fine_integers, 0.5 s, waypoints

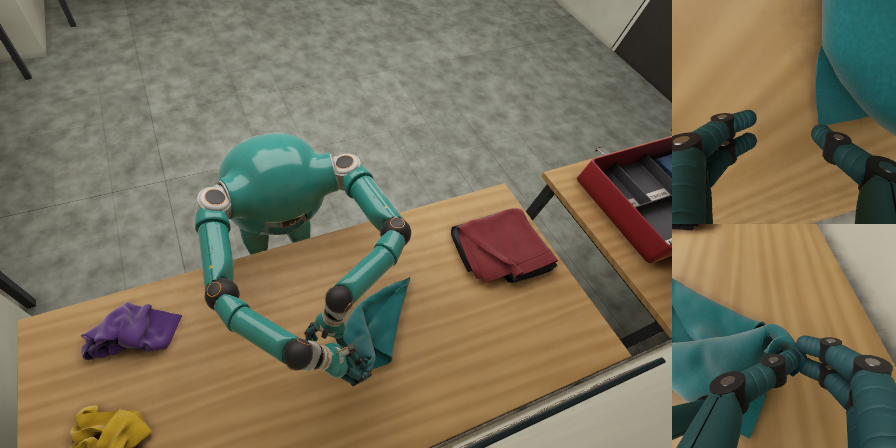R 725 30 941, 20 74 -64, 98 -14 14, 0, tips 0 6 141, 12 19 145, -12 20 145. L 616 -40 862, 16 -19 -97, 76 66 0, 49, tips 0 34 145, 12 -32 147, -12 -33 147. Base. Camera 965 -250 2130, -49 27 -83, 37 93 8
72479,3010,94146,-18349,-16937,-9819,0,0,596,14115,1152,1895,14492,-1151,1993,14541,61639,-4016,86157,12099,26523,-1533,4906,0,3355,14538,1151,-3249,14688,-1151,-3273,14665,0,0,0

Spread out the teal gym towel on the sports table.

72485,3006,94154,-18352,-16930,-9816,0,0,2400,12752,1151,308,13859,-1152,44,13829,63858,-2769,84283,9075,28357,-1501,4573,0,3166,14594,1151,-3132,14645,-1152,-3121,14717,1,-4,0
